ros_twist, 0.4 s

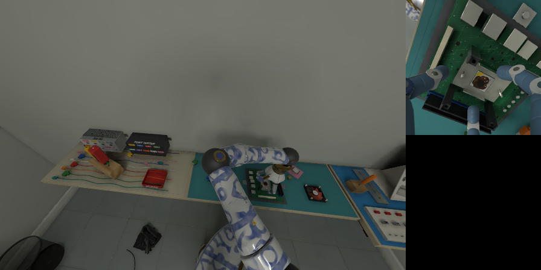R 464 8 44, 0 1 -100, 95 32 0, 71, tips 0 -44 147, 38 22 147, -38 22 147. Base. Head 25 45. Camera 14 186 754, 64 30 -71, 42 -91 0

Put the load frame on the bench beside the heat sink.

twist: {linear: {x: 0.000, y: 0.000, z: -0.034}, angular: {x: 0.00, y: 0.00, z: 0.00}}
gripper: {position: 0.071}
thumb: {thumb_x: 0.000, thumb_y: 0.000, thumb_z: 0.000}
index: {index_x: 0.000, index_y: 0.000, index_z: 0.000}
middle: {middle_x: 0.000, middle_y: 0.000, middle_z: 0.000}
cmd_vel: {linear: {x: 0.000, y: 0.000}, angular: {z: 0.000}}
head: {pan: 0.00, tilt: 0.00}
